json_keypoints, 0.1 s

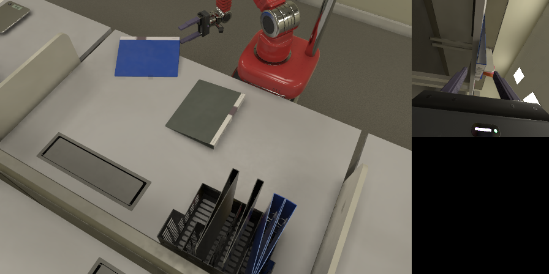R 61 -476 18, 91 -41 0, 0 1 100, 79. Camera 1155 269 1171, -45 -25 -86, -48 88 0
{"arm": {"points": [-49.1, -427.5, 17.6, 60.3, -476.8, -31.8, 60.7, -475.8, 67.0]}}

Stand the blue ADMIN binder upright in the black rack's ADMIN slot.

{"arm": {"points": [-28.5, -436.6, 17.8, 81.0, -485.7, -21.1, 81.3, -484.9, 56.7]}}
